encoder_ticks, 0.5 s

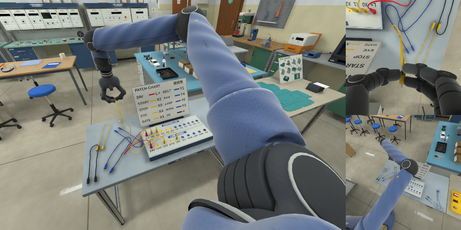R joints 112 37 -117 84 -75 11 68, 920 -337 273, 14 -5 -99, 39 92 1, 2, tips 0 -15 159, 15 7 160, -15 12 161. Torso joints 728. Base. Head -44 38. Camera 120 -67 756, 56 -55 -62, -70 -71 0
3325,2472,716,3003,1195,2170,2822,2,0,-15,159,15,7,160,-15,12,161,728,0,0,2048,1542,2481

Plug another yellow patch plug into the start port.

3423,2456,758,3056,1113,2201,2872,0,0,-1,149,15,-4,154,-15,-2,154,730,0,0,2048,1542,2481
